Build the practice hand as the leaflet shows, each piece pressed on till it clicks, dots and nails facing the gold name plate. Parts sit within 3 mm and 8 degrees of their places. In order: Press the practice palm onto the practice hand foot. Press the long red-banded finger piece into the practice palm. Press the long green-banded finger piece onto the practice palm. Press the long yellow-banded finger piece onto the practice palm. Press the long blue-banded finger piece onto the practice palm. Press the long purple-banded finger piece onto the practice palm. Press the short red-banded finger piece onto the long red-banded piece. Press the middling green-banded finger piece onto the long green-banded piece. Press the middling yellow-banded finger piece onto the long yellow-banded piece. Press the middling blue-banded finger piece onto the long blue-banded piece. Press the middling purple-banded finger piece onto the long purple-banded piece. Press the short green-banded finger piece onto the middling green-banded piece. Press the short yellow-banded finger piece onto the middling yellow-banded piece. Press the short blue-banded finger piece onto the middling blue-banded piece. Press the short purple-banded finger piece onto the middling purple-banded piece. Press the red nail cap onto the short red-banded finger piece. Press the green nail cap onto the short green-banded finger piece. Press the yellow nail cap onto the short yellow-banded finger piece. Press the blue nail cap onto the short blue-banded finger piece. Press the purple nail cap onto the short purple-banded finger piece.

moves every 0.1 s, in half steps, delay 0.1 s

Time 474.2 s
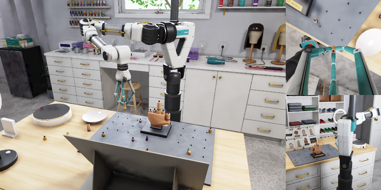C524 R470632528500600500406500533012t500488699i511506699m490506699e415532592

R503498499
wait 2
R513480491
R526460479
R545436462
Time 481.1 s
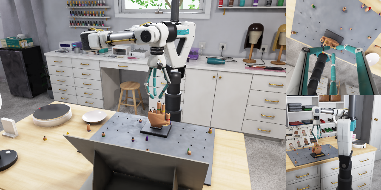C524 R508601483500600501411500545026t500480700i517510700m483510700e430540528

R359526512499548502500e432486625
R360536511500548500500t500499500i501501500m498501500e443488624
R362542510498548499500e455490618
R362546510500548500500e464486609
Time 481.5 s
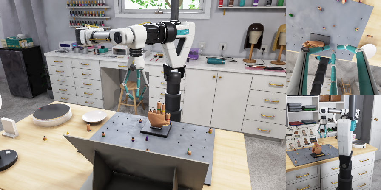C524 R484605484500600501426499567030t500479699i518511700m481511700e420538548

R364552511499548502500e470490601
R366554511499550502500e478486592
R369558510497550501500e484490581
R368560512497548501500e489490570
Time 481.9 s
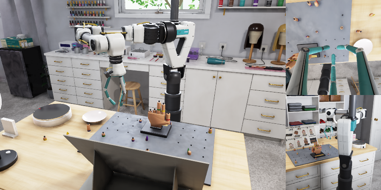C524 R462614485500600501447500585030t500479700i518511700m481511700e416536563

R370560509497548501500e491492560
R371566510499546502500e494498546
R378568510500538500500
R387568508500528500500
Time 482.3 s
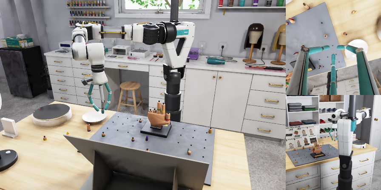C524 R440624487500600500472500596030t500479700i518511700m481511700e415535571

R412562507499518502500
R440554505
R470538503
R489522504
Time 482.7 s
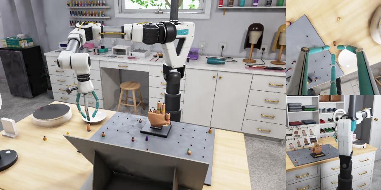C524 R426635488500600500482500598030t500479700i518511700m481511700e414535572

R499508502
hold
hold
hold
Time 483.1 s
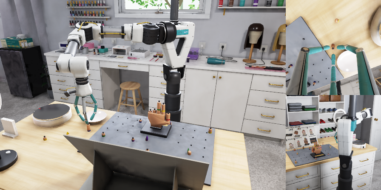C524 R425637488500600500482500598030t500479700i518511700m481511700e414535572

hold
R504498500
hold
hold
R503496499
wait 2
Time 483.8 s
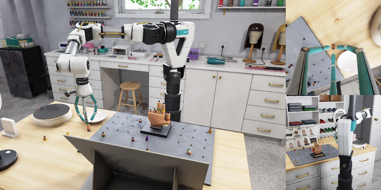C524 R425637487500600500482500598030t500479700i518511700m481511700e415535572

hold
R503510504
R503522504
R503532504
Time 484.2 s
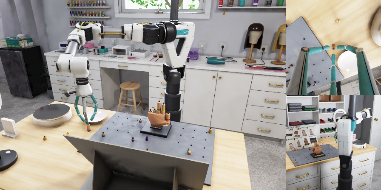C524 R425638487500600500482500598030t500479700i518511700m481511700e415535572

R502534501t500503500i498498500m503498500
R502528501t500505500i496497500m505497500
R502520501t500505500i496497500e501510489
R504510502t500505500i495498500m505497500e500512496
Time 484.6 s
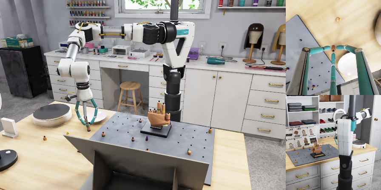C524 R425644487500600500482500598021t500483700i515508700m485509700e415536570

Rt500503499i497498499m504498499
Rt500507498i491495497m509495497
Rt500504500i496498500m503498500
R501494503t500499500i499500500m501499500
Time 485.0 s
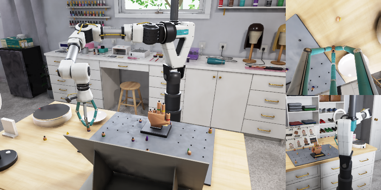C524 R426644487500600500482500598013t500487699i511506699m489507699e415537570

R501488503t500503499i494497498m506496498
R501476503t500508497i489493495m512493495
R504462502t500510497i488493495m513493495
R504446502
